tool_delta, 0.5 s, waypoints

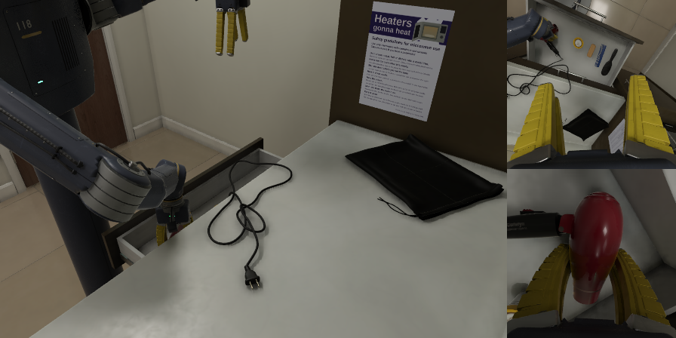R -246 844 833, 1 98 -17, -100 0 -7, 63. L -62 310 1054, 0 100 0, 24 0 97, 110. Camera 1486, -1 56 83, 100 2 0

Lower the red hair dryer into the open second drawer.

R499500507500500500491 L500500500500500500501
